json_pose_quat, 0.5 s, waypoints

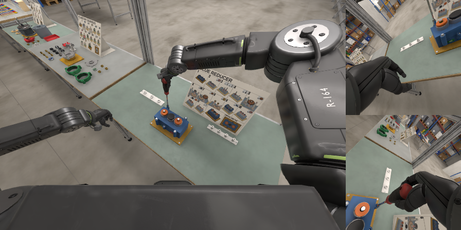R 587 35 1147, -2 -1 -100, 89 46 -2, 24, tips 12 20 104, 20 58 106, 6 57 105, -8 34 50, -18 33 45. L 421 324 1042, 0 0 -100, -99 17 0, 10, tips 13 -24 105, 13 -56 106, 5 -37 62, -9 -34 55, -18 -33 50. Base. Head 0 56. Camera 124 2 1551, 56 0 -83, 0 -100 0
{"right": {"position": [0.587, 0.035, 1.147], "rotation": [0.006, -0.518, -0.856, 0.006], "gripper": 0.024, "thumb": [0.012, 0.020, 0.104], "index": [0.020, 0.058, 0.106], "middle": [0.006, 0.057, 0.105], "ring": [-0.008, 0.034, 0.050], "little": [-0.018, 0.033, 0.045]}, "left": {"position": [0.421, 0.324, 1.042], "rotation": [0.001, 0.645, -0.764, -0.001], "gripper": 0.010, "thumb": [0.013, -0.024, 0.105], "index": [0.013, -0.056, 0.106], "middle": [0.005, -0.037, 0.062], "ring": [-0.009, -0.034, 0.055], "little": [-0.018, -0.033, 0.050]}, "base": [0.000, 0.000, 0.000], "head": [0.000, 0.976]}

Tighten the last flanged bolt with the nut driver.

{"right": {"position": [0.590, 0.035, 1.147], "rotation": [-0.001, -0.810, -0.586, -0.001], "gripper": 0.010, "thumb": [0.016, 0.045, 0.096], "index": [0.018, 0.046, 0.102], "middle": [0.005, 0.044, 0.101], "ring": [-0.009, 0.035, 0.048], "little": [-0.018, 0.034, 0.043]}, "left": {"rotation": [0.002, 0.644, -0.765, 0.001], "thumb": [0.013, -0.023, 0.105], "index": [0.013, -0.055, 0.106], "middle": [0.005, -0.036, 0.062]}, "base": [0.000, 0.000, 0.001], "head": [-0.002, 0.976]}
